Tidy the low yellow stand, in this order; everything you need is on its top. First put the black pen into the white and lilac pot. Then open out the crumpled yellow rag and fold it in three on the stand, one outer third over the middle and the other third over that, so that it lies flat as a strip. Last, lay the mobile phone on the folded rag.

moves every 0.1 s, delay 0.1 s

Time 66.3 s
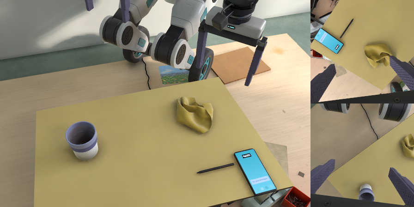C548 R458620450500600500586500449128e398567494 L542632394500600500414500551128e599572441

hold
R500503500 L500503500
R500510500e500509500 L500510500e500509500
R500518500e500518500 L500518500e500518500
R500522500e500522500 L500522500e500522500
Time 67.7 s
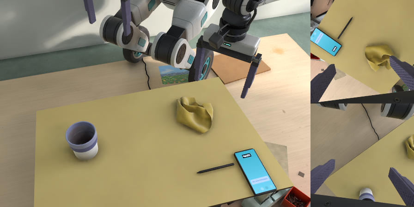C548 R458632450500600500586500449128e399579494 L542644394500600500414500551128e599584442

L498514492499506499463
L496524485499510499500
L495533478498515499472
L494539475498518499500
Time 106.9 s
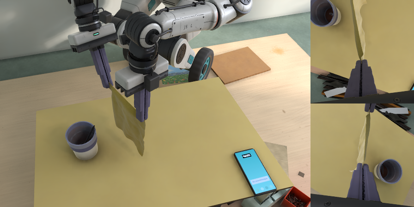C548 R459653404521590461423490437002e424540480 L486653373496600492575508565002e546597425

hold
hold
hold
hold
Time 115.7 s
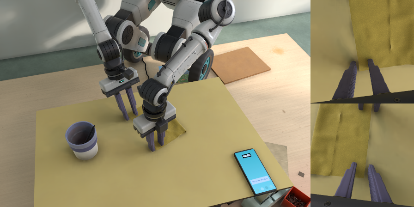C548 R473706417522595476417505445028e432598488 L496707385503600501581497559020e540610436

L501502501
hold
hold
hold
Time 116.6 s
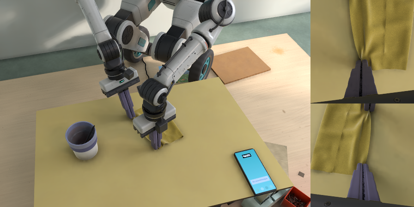C548 R473706417522595476417505445001e431599489 L496706385503600501581497558002e540610436

Re500510507
Re501510508
R501499501 L502500501
R504494503499501501500e492502503 L504494503500501502500
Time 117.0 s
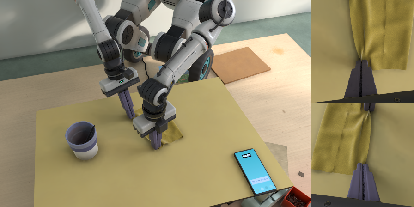C548 R473706417522595476417506445001e431603492 L496706385503600501581497559002e540610436

R508487505498501502500e486498502 L507487504498502503500
R513481508498502503500e485495499 L511480507497502505500
R516481511499502503500 L514479510497503506500
R521485514499502503500 L518484512497504506500
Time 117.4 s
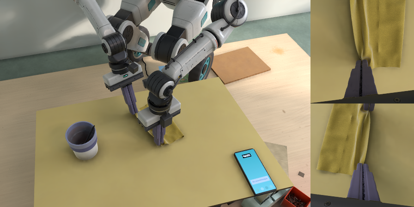C548 R476700420519595474416502447001e426602493 L499701387498600498582503557002e553612438

R524492517498503503500 L520491514497503506500
R526498517498503503500 L521498515497503506500
R524505517499502503500 L520504514497504506500
R522509515499502502500 L518509512498503505500
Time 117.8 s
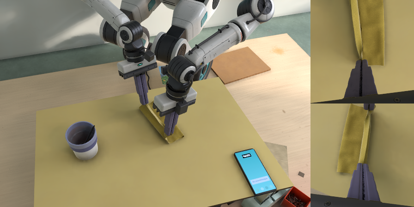C548 R486696426513595470413496450001e427602492 L508696393489599493584513552002e572612443

R518509511499501501500 L514510509499502504500
R509506506e509509506 L507506504499501502500
R502502502e504511509 L502502501
R500502501500501500510e503511509 L501501501500500500510
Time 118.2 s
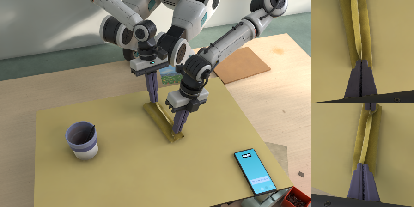C548 R494700431510595469413494451001e433606494 L514700397483598491585520548002e581610448

R504507503e507509507 L504507503
R507512505500500501514e511507505 L507512504499501501513
R507509504 L506511504
R504505503 L503506502
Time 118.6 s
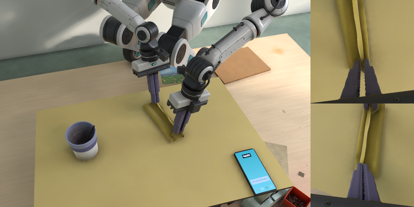C548 R496703432510595469412493452003e436610497 L515703398482598490585521548015e582611449

R501502501 L501502501
R501500501 L501500501
R504496502 L504495502
R505491505499500500500 L508491503500500499515
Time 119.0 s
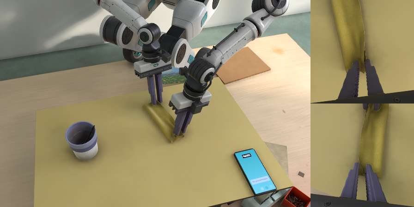C548 R497704433509595469413493452015e437610498 L516704398482598490585521548015e583611449

R500482510498500499500 L517487498501501498500
R491475514498500497500 L525483492501502496529
R481470517497500496500 L531481484501503494500
R473467520497499495500 L536481478501504492540
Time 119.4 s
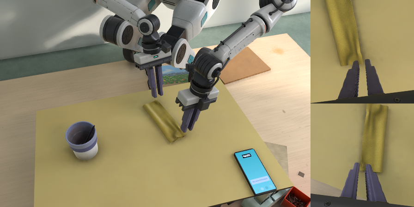C548 R496696438511594467412494452015e429610499 L524698397485598491587518546016e588606449

R470466522497499494500 L538480475501504491520
R469466521496499495500 L537481476501504492513
R467467520497500496500 L537485476500505493500
R466467517499501496500 L536490476499505493511
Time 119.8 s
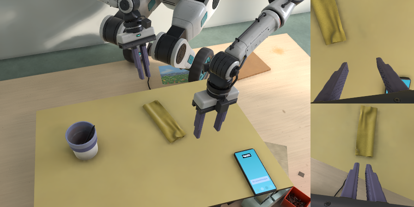C548 R484681447519590461413497451015e406607507 L540690387496600492591506541069e591599444

R463469514502501498500e462476516 L534498478498504495500
R460470511504502501500e467472512 L533505479498504497511
R459471510505502502500e470472513 L533508479497505499500
R459471510506502501500e472471515 L532508478496505499511
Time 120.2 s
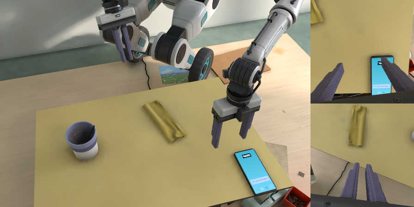C548 R468667454521590461412500453015e388597516 L555688376503600491594500534091e592595442

R459470509506503501500e474471517 L532509479496505498500
R460472509505503502500e477472518 L530508480497505498500
R468478507504502502500 L525507484497504499500
R477484505503501501500 L518504488
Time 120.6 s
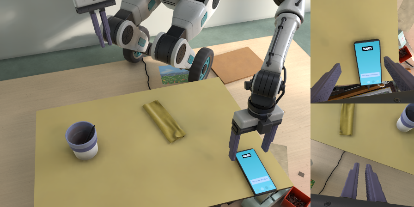C548 R450654459518593467410502457015e377584524 L569692367504599486596500526102e591595441

R488492503 L510502494499501499500
R496498500501500500500
hold
hold
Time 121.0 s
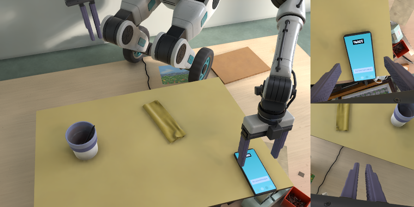C548 R443649460517594470409503458015e374580527 L574693363504599484597500524102e590596440

L500505499
L500512498
L499519497499499500500
L500522496
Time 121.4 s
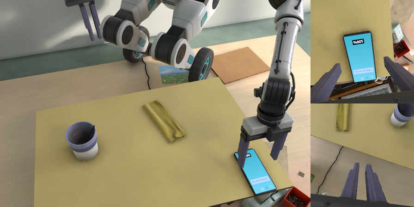C548 R443649460517594470409503458015e374580527 L574696363504599484597500524102e588597440

L500521496
L500516496
L501511498
L501506499
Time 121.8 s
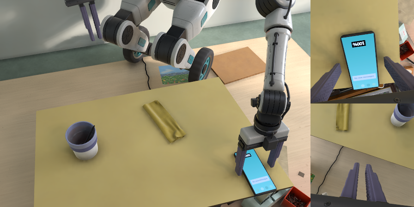C548 R443649460517594470409503458015e374580527 L574705361504599483597500525102e580602438

L501503500
hold
hold
L499501500500500500460
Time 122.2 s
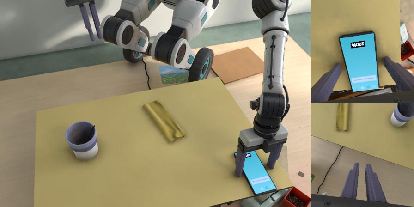C548 R443649460517594470409503458015e374580527 L574706361504598483597500525102e578602438

L500500500500500500460
L500501500500500500460
hold
L500501500500500500460
L500501500500500500490
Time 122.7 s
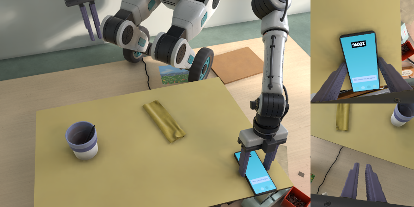C548 R443649460517594470409503458015e374580527 L574706361505598483597500525075e578602437

L500501500500500500490
L500501500500500500490
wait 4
L500497501
L498492502
L493486505
L486483510500498501500
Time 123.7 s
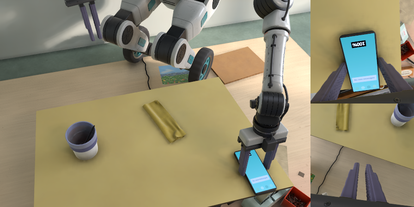C548 R443649460517594470409503458015e374580527 L574705362505598483597500525075e580602438

L474483518500497501500
L465485524500496500500
L460488528501495500500
L458490529501495501500
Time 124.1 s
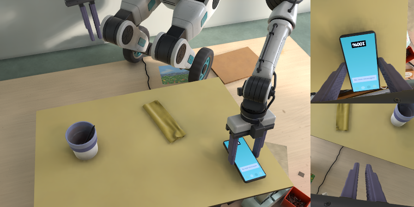C548 R443649460517594470409503458015e374580527 L563698369506598482596500529075e589599442

L457490529500495501500
L457491530501494501500
L457494530501494500500
L457498530500495500500
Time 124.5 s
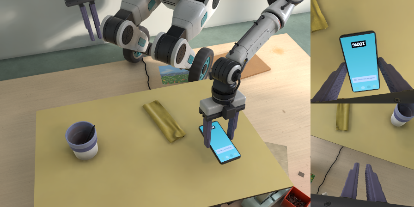C548 R443649460517594470409503458015e374580527 L545693383506598483593500537075e590600444

L456501529500496500500
L456504529501496500500
L457506529501496501500
L457506530500496501500e474522508
